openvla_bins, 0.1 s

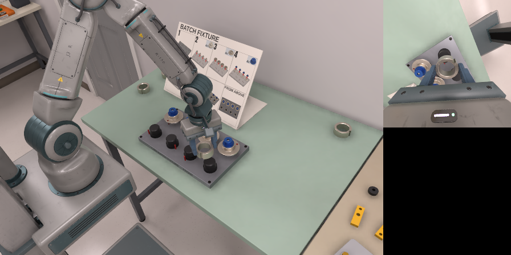R 39 62 1005, 12 72 68, -93 33 -19, 55. Base. Camera 850, -12 -72 -68

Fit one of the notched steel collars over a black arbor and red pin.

116 122 140 130 144 142 105 128 128 128
